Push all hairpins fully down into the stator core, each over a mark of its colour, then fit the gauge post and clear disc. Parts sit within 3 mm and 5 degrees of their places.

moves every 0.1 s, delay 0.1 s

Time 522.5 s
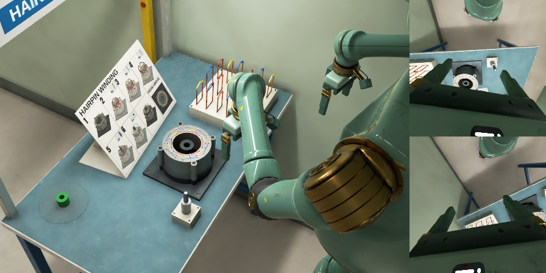C548 R602750504501600500429501430110e673688494 L528750461499600500428500430110e538713390

hold
B501500501
B503499502
L500500500 B506498504
B510497507
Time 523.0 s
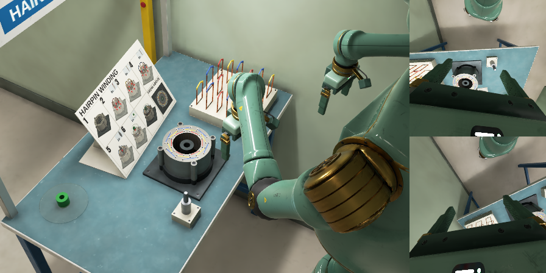C548 R601750504501600500429501430110e672688495 L527750461499600501429500430110e538713391

B513495509
L499500501 B516494510
B519494512
B521493515
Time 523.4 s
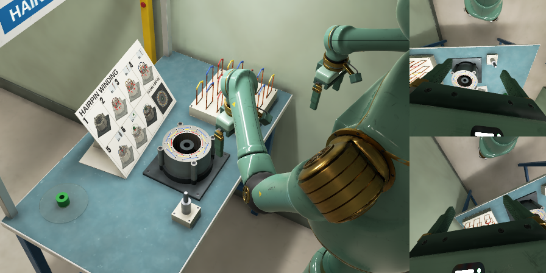C548 R595750511501600500431501428110e667688502 L522750465499600500431500428110e535713394

B523492516
B526492517
B527491518
B528490519
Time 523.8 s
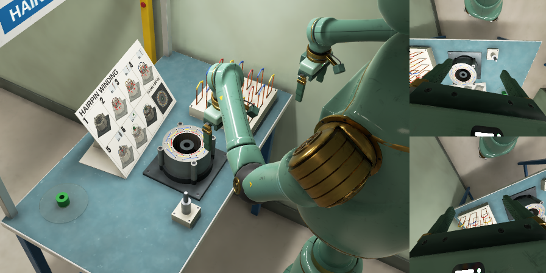C548 R584750520501600500435501424110e656688514 L514750471499600500434500424110e530713401

B529491520
R501499499 B531490520
B530490520
B530490521
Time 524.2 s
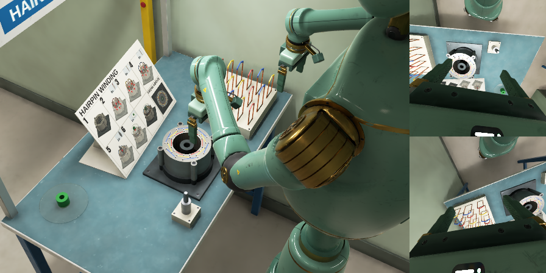C548 R570750531501600500439501420110e643688530 L502750478499600500439500421110e524713408

B530490520
B529491519
B528491518
B527491518
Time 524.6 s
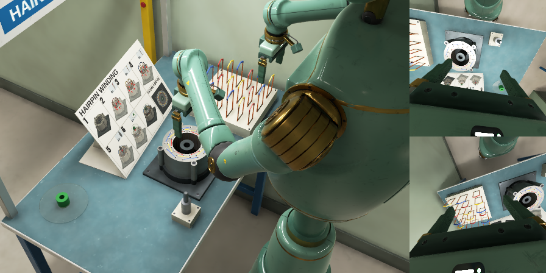C548 R555750541501600500444501417110e628688544 L491750484499600500444500417110e516713416

B524492517
B522493515
B520493513
B518494512
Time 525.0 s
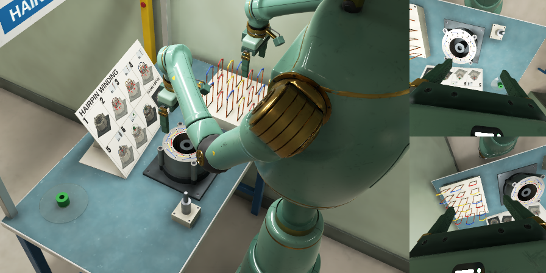C548 R543750548501600500448501414110e615688555 L481750488499600500448500414110e510713421

B515495510
B511496507
B508498505
B505499503
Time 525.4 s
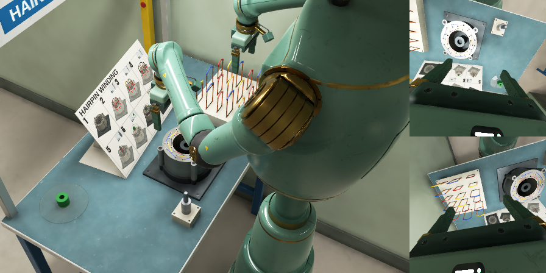C548 R535750552501600500451501413110e607688562 L476751490499600500451500413110e506713425

hold
hold
hold
hold
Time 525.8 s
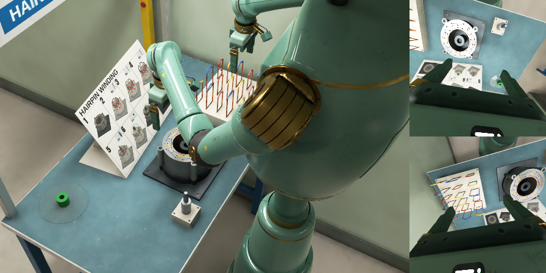C548 R535750552501600500451501413110e605688563 L475750490499600500451500413110e505713425

hold
hold
Le489498495
L500499500e473493489
Le464488486
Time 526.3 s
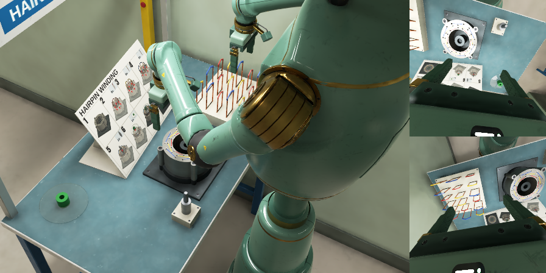C548 R535750552501600500451501413110e605688563 L476750491499600500451500413110e503713425

Le462483486
L500500499e463479489
Le465476491
L501499500e468474494
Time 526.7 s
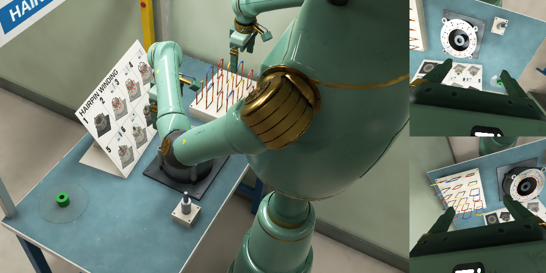C548 R534750552501600500451501413110e605688563 L475750491498600500451499413110e488706419

Le469471497
Le472469499
Le475466501
Le479466503
